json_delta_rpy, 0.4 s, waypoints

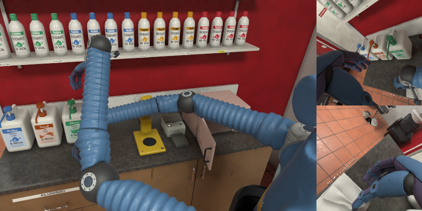R 961 -67 943, -6 -8 -100, 60 79 -10, 46, tips 15 11 144, 23 72 142, 6 72 142, -11 72 137. L 874 -70 1376, 0 0 -100, -100 0 0, 116, tips 15 27 139, 23 -111 142, 6 -111 142, -10 -112 137. Camera 176 569 1821, 42 -76 -50, -87 -49 3

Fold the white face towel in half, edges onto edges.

{"right": {"position": {"x": -1.6, "y": -5.8, "z": 23.8}, "rotation": {"roll": -1.8, "pitch": 1.2, "yaw": -2.7}, "grip": 0.41, "thumb": {"thumb_x": 0.1, "thumb_y": -0.4, "thumb_z": 0.2}, "index": {"index_x": -0.1, "index_y": -0.6, "index_z": -0.1}, "middle": {"middle_x": 0.0, "middle_y": 0.1, "middle_z": 0.4}, "ring": {"ring_x": 0.1, "ring_y": 0.0, "ring_z": 0.6}}, "left": {"position": {"x": -0.2, "y": 0.6, "z": 0.1}, "rotation": {"roll": 0.1, "pitch": 0.1, "yaw": 0.0}}}
